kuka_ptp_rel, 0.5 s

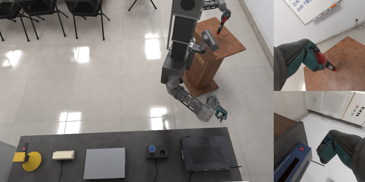R joints 105 34 -133 121 -148 98 -126, 507 -276 167, 18 -90 -40, 95 26 -16, 0, tips 21 44 80, 17 48 125, 6 44 74, -10 40 66. L joints 46 128 -54 90 109 -53 11, 302 770 382, 0 -1 -100, -78 -63 1, 44, tips 16 -19 124, 21 -78 125, 4 -78 125, -12 -71 122. Torso joints 359. Base. Camera 119 -1042 1716, -23 45 -87, 93 37 -6

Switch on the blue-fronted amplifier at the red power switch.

R: PTP_REL {A1 -0.05, A2 -0.05, A3 0.02, A4 -0.03, A5 0.01, A6 0.01, A7 0.03}
L: PTP_REL {A1 0.72, A2 -0.62, A3 -5.94, A4 1.24, A5 -0.57, A6 5.58, A7 -0.32}
L: GRIP(28.6)
